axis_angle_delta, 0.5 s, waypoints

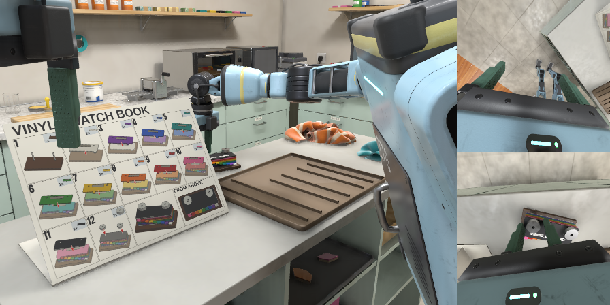R 534 -580 60, 0 0 -100, -42 -91 -1, 38. L 451 300 335, 1 0 -100, 0 -100 0, 110. Base. Camera 230 571 434, 18 -94 -30, -98 -19 0

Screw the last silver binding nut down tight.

right position: 0.0 -0.1 0.0; rotation: 0.10 0.01 -0.99 0.2; gripper: 0.2
left position: 0.0 0.0 -0.1
base: 0.0 0.0 0.0
